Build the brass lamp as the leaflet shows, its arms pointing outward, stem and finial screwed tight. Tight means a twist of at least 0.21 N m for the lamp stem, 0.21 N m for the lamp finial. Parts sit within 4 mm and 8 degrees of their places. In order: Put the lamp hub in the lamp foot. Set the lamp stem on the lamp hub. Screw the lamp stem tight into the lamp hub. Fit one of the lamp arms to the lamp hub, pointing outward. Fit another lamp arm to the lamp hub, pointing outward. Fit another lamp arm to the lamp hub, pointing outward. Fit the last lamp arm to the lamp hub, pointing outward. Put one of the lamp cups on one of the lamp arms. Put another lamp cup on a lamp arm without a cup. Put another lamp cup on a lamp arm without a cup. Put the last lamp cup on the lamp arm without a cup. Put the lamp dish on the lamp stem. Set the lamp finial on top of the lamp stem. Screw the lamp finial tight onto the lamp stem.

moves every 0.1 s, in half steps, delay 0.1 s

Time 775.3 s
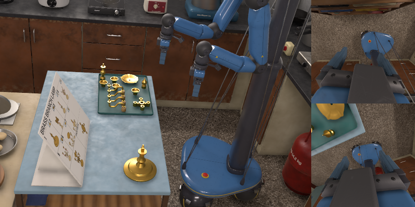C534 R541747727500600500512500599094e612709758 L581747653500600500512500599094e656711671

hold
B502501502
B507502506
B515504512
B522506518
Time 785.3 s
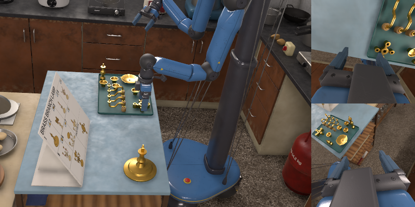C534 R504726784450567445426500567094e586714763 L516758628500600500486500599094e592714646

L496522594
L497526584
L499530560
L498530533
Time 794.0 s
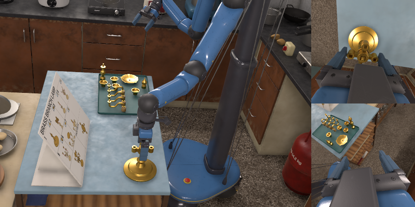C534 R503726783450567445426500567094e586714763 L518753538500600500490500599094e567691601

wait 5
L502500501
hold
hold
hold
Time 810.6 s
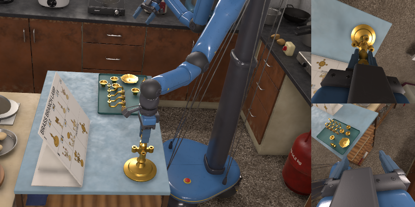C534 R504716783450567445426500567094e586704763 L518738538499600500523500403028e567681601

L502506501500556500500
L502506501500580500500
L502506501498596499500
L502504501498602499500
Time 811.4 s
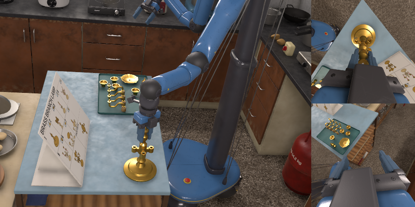C534 R504716783450567445426500567094e586704763 L518738538499600500415500447028e567681601

L500504500497604500500
L500504500497606500500
L500504500497606500500
L500504500497604500500
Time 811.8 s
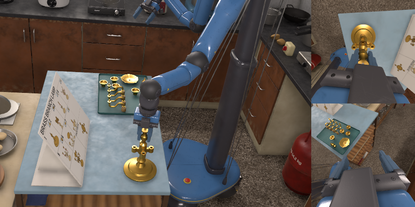C534 R504716783450567445426500567094e586704763 L519738538500600501403500523028e567681601

L500504500496604502500
L500504500496604502500
L500504500499604502500
L500504500499604502500
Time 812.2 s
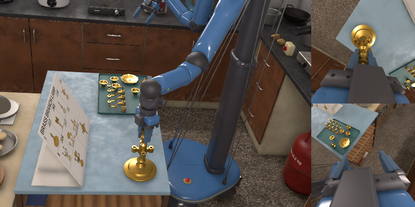C534 R504716783450567445426500567094e586704763 L519738538500600500448500585028e567681601

L500504500497606500500
L500504500497604500500
L499504502499604502500
L499504502499604502500
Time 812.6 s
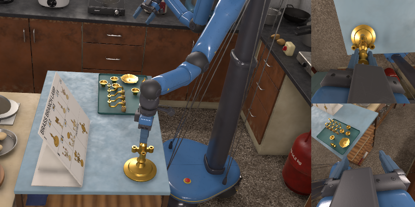C534 R504716783450567445426500567094e586704763 L519738538500600500524500597028e567681601

L499504502499604502500
L499504502499604502500
L499504502499606502500
L499504502499606502500
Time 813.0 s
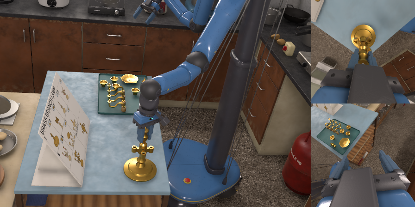C534 R504716783450567445426500567094e586704763 L519738538500600500586500552028e567681601

L499504502499602502500
L500504503499586502500
L500504503499566502515
L500504503499538502509
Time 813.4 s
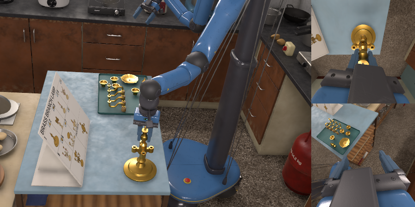C534 R504716783450567445426500567094e586704763 L519738538500600500599500485028e567681601

L500504503499514502500
hold
L500504500
hold
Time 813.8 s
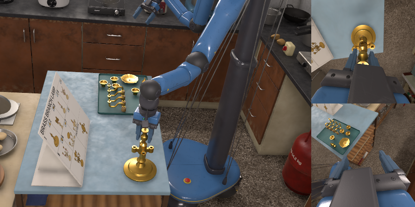C534 R504716783450567445426500567094e586704763 L518739538500600500596500473037e567681602

hold
hold
L500498500500496500500
L500498500500472500500
L500500500500444500500
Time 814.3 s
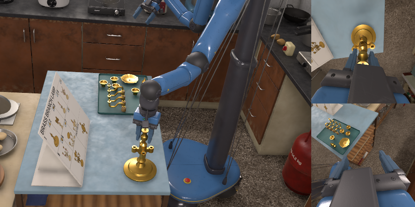C534 R504716783450567445426500567094e586704763 L519739538500600500597500475037e567681602

L502500501500418500500
L502500501500400500500
L500500500502392501500
L500500500502392501500
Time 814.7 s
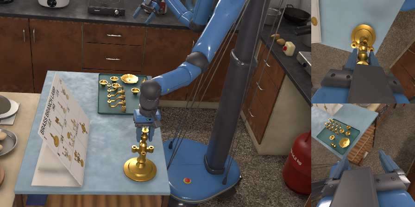C534 R504716783450567445426500567094e586704763 L519739538500600499595500532037e567682602

L500498500500392500500
L500498500500390500500
L500500500502390501500
L500500500502390501500
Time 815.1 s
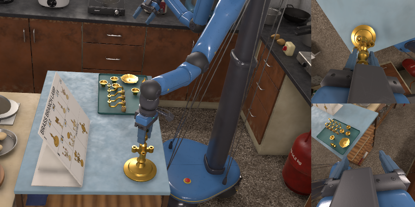C534 R504716783450567445426500567094e586704763 L519739538500600499540501592037e567682602

L500500500500392500500
L500498500500392500500
L500498500502392501500
L500500500502392501500
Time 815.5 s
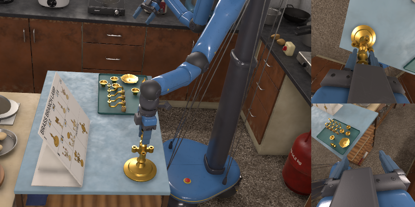C534 R504716783450567445426500567094e586704763 L518739538500600499458500591037e567682602

L500500500502390501500
L502500501500390500500
L502500501500390500500
L500500500502392501500
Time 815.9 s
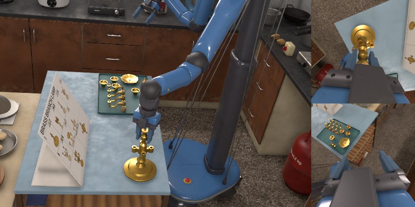C534 R504716783450567445426500567094e586704763 L519739538499600499405500530037e567682602

L500498500502392501500
L500498500500390500500
L500500500500390500500
L500500500502392501500
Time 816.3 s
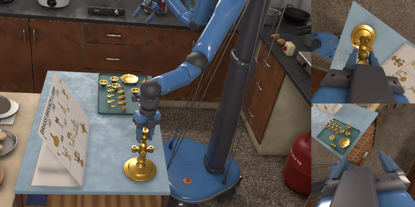C534 R504716783450567445426500567094e586704763 L519738538500600499414499449037e567682602

L500500500502392501500
L500500500500390500500
L500498500500392500500
L500498500499394502500
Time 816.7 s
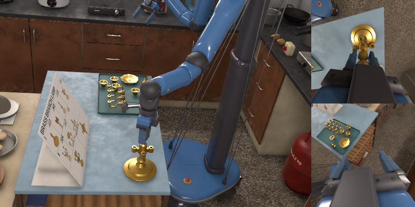C534 R504716783450567445426500567094e586704763 L518739538500600500480500402037e567681602

L502500501499410502500
L502500501502430501492
L500498500502460501500
hold
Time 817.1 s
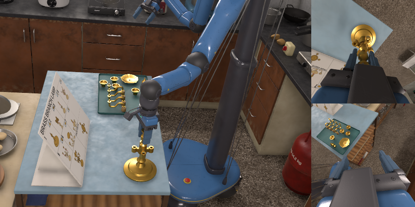C534 R504716783450567445426500567094e586704763 L519739538499600499546500411037e567682602

L500500500
hold
L500500500500500500492
hold
